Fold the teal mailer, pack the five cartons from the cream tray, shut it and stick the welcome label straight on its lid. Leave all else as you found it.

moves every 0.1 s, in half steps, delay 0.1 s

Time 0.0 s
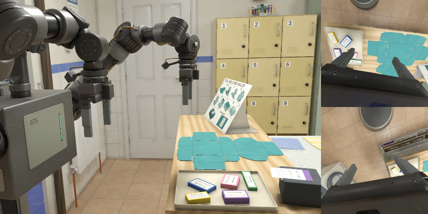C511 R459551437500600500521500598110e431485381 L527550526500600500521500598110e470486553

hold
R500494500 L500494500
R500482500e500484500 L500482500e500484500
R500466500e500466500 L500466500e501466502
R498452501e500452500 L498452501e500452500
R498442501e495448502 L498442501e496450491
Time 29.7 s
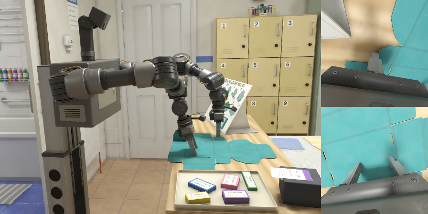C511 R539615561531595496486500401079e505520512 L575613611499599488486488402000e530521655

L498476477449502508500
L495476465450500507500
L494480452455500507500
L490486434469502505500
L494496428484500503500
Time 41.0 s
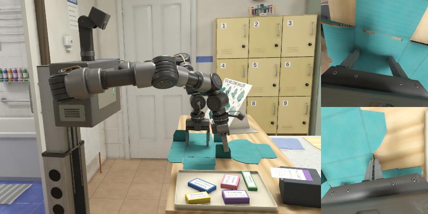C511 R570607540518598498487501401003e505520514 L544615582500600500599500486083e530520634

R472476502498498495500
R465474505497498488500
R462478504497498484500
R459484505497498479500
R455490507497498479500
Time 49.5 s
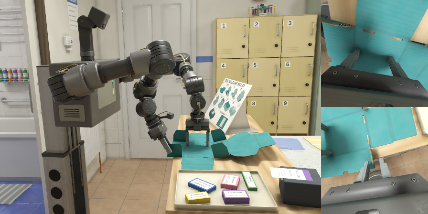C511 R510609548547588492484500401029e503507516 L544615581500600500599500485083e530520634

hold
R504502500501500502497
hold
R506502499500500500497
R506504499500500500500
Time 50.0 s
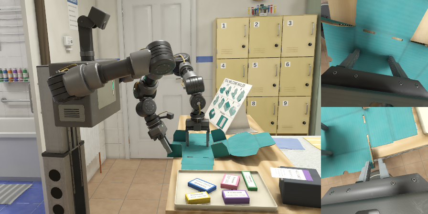C511 R510609548546588492484500401023e503507516 L544615581500600500599500485083e530520634

R506504499500500500497
hold
R504502498500500500497
L503526503
R504502500501500502497
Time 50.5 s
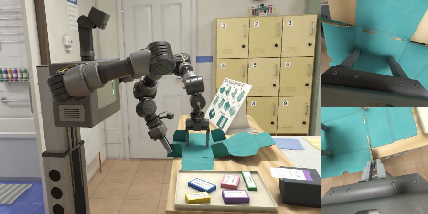C511 R510609548547588492484500401014e503507516 L544615581500600500599500485083e530520634

hold
R506502499501500502497
hold
R505502498500500500497
hold
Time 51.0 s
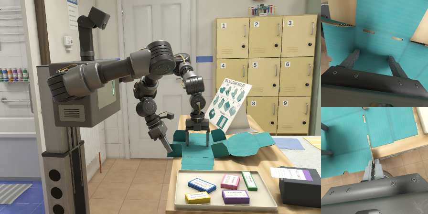C511 R510609548546588493484500401007e503507515 L544615581500600500599500485083e530520634

hold
hold
R506498495
R511490495497500503500 L504526500
R519480494499500507500
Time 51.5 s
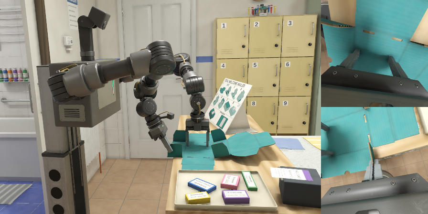C511 R511609548546588493484501401002e503507515 L544615581500600500599500485083e530520634

R530472493499500507500
R537470494501502508507
R545472497501502508500 L502528504
R553478496503502507500
R555486495502500510500e490490469
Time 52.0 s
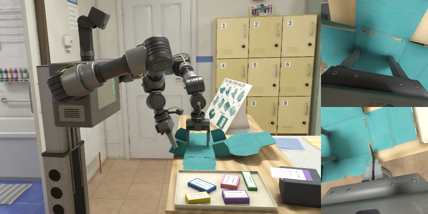C511 R517604547536593494484499401003e501503504 L544615581500600500599500487083e530520634

R557496494503502512507
R559504495503502512500
R555514495503502512500
R550522495502502510500
R545526497501504508500
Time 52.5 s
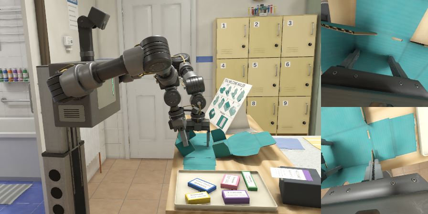C511 R528602545525597496485500401003e499503498 L544615581500600500599500487083e530520634

R540532497501502508500
R527526497
hold
hold
hold
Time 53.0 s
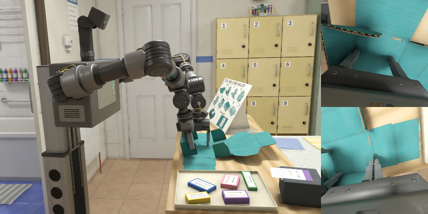C511 R534605544520598497484500401003e500507497 L544615581500600500599500487083e530520634

R505514502500502500506
R509516500
R511518500
R512518501
R513520501
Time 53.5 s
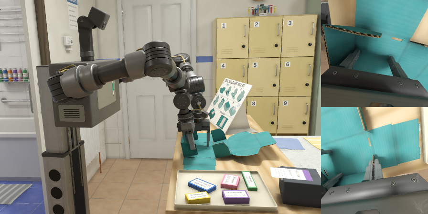C511 R535605544520598497484500401003e500507497 L544615581500600500599500487083e530520634

R515522500
R513522501
R512520501499500498500
R509518500
hold
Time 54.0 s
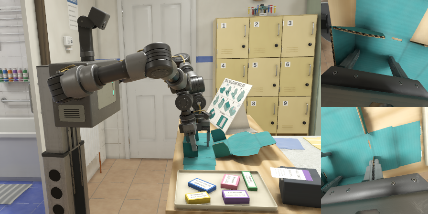C511 R537607544520598497484500401003e501509498 L544615581500600500599500487083e530520634

hold
hold
R503514501500500500490 L511496506500502500460
L526464508500502500460
R503514501 L543432507500500500460
R501514502 L547414507e489440496
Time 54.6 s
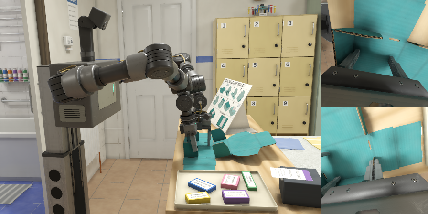C511 R537607544519598497484500401003e501509498 L546613581500600500599500487084e530519635

R501516502 L549418515500500500460e488440499
L555430530502500499460e490450511
L560448541500500500460
L565460541500500500469
L562484531
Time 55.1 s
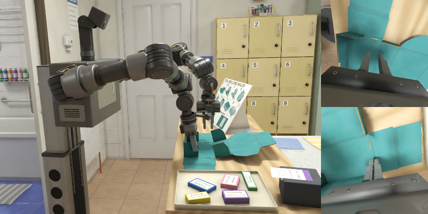C511 R537607544519598497484500401002e501509498 L559594587500600500599500487016e528506637

L559504519
R501518502 L550522513
L541528508
L525530506
L505526502
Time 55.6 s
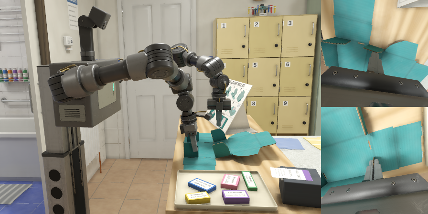C511 R537608544519598497484500401002e501509498 L572594593500600500599500487000e528509633

L471510504
L442496507
L433500508
L445512505
L455520503e501500526
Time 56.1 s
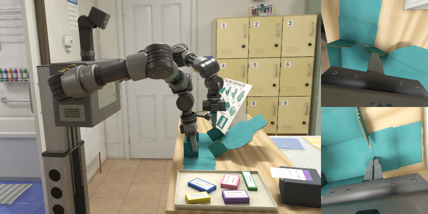C511 R537607544519598497484500401002e501509498 L564595594501600500599499487000e528508640

L460524503
L462526504
L465526505
L469528505
L471528504
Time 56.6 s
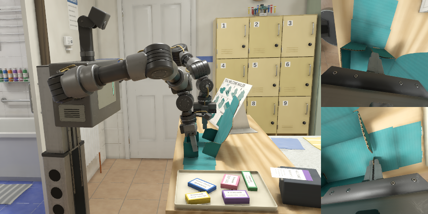C511 R537607544519598497484500401002e501509498 L554598595501600500599499487000e529508646

L480528505
L486524504
L493520503
L496520502
hold
